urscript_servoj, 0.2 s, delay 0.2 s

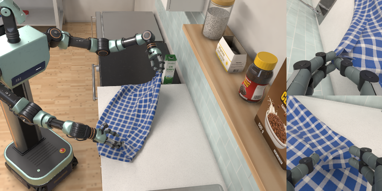R joints 49 -14 56 32 -60 32, 766 48 978, 56 66 -49, 81 -57 15, 52, tips 0 -35 145, 12 34 147, -12 34 147. L joints 55 49 55 78 -81 -22, 687 532 1122, 74 -44 -50, -63 -21 -75, 0, tips 0 8 147, 12 -5 147, -12 -4 148. Torso joints 672. Camera 1348 -701 2194, -38 62 -68, 80 59 9
servoj([0.8525, -0.2487, 0.9798, 0.5593, -1.0528, 0.5634]) # right
rq_move(150) # right
set_thumb([0.000, -0.035, 0.145]) # right
set_index([0.012, 0.034, 0.147]) # right
set_middle([-0.012, 0.034, 0.147]) # right
servoj([0.9564, 0.8527, 0.9571, 1.3689, -1.4073, -0.3780]) # left
rq_move(255) # left
set_thumb([0.000, 0.008, 0.147]) # left
set_index([0.012, -0.005, 0.147]) # left
set_middle([-0.012, -0.004, 0.148]) # left
set_torso([0.672])

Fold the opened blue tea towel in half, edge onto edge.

servoj([0.8625, -0.2507, 0.9505, 0.5638, -1.0350, 0.5553]) # right
rq_move(154) # right
set_thumb([0.000, -0.035, 0.146]) # right
set_index([0.012, 0.033, 0.146]) # right
set_middle([-0.012, 0.033, 0.146]) # right
set_thumb([0.000, -0.026, 0.124]) # left
set_index([0.012, 0.021, 0.132]) # left
set_middle([-0.012, 0.024, 0.131]) # left
